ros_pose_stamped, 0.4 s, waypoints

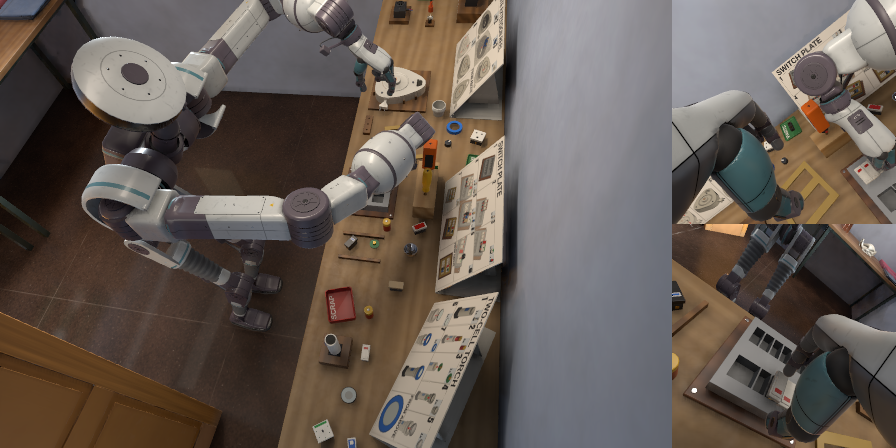R 675 201 99, 8 7 -99, -100 2 -8, 34, tips 21 21 153, 22 96 155, 9 54 92. L 636 348 347, 0 0 -100, -99 14 0, 41, tips 21 -16 153, 21 -100 154, 9 -54 93. Base. Camera 845 -699 1335, -21 48 -85, 97 19 -13
right_pose: {position: {x: 0.6751, y: 0.2007, z: 0.0990}, orientation: {x: -0.700, y: 0.712, z: -0.002, w: 0.053}}
right_gripper: {position: 0.0335}
right_thumb: {thumb_x: 0.0214, thumb_y: 0.0210, thumb_z: 0.1530}
right_index: {index_x: 0.0216, index_y: 0.0959, index_z: 0.1547}
right_middle: {middle_x: 0.0087, middle_y: 0.0541, middle_z: 0.0922}
left_pose: {position: {x: 0.6358, y: 0.3484, z: 0.3473}, orientation: {x: -0.655, y: 0.755, z: -0.001, w: 0.000}}
left_gripper: {position: 0.0409}
left_thumb: {thumb_x: 0.0212, thumb_y: -0.0160, thumb_z: 0.1530}
left_index: {index_x: 0.0212, index_y: -0.1005, index_z: 0.1544}
left_middle: {middle_x: 0.0088, middle_y: -0.0541, middle_z: 0.0929}
base: {forward: 0.0000, left: 0.0000, turn_left: 0.000}

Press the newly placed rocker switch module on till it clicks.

right_pose: {position: {x: 0.6936, y: 0.2036, z: 0.0871}, orientation: {x: -0.697, y: 0.713, z: -0.052, w: 0.052}}
right_gripper: {position: 0.0328}
right_thumb: {thumb_x: 0.0213, thumb_y: 0.0210, thumb_z: 0.1530}
right_index: {index_x: 0.0215, index_y: 0.0945, index_z: 0.1546}
right_middle: {middle_x: 0.0087, middle_y: 0.0540, middle_z: 0.0931}
left_pose: {position: {x: 0.6366, y: 0.3491, z: 0.3462}, orientation: {x: -0.655, y: 0.756, z: -0.001, w: -0.001}}
left_gripper: {position: 0.0414}
left_thumb: {thumb_x: 0.0210, thumb_y: -0.0162, thumb_z: 0.1530}
left_index: {index_x: 0.0215, index_y: -0.1010, index_z: 0.1540}
left_middle: {middle_x: 0.0088, middle_y: -0.0542, middle_z: 0.0930}
base: {forward: 0.0000, left: 0.0001, turn_left: 0.000}
